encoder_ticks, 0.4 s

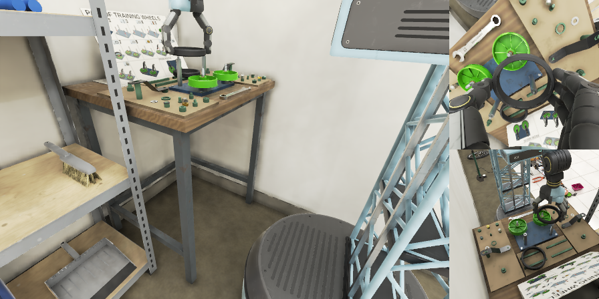R joints 17 32 11 111 -9 37 -50, 665 -95 954, 1 0 -100, 65 76 1, 120, tips 0 -74 176, 30 63 178, 0 70 178, -30 63 178. Torso joints 530. Base. Camera 146 586 1012, 40 -78 -49, -88 -48 3
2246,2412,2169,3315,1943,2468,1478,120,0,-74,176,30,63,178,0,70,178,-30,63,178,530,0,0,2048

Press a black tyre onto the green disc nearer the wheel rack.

2251,2387,2164,3413,1937,2400,1482,105,0,-50,178,30,51,178,0,55,179,-30,51,178,530,0,0,2048
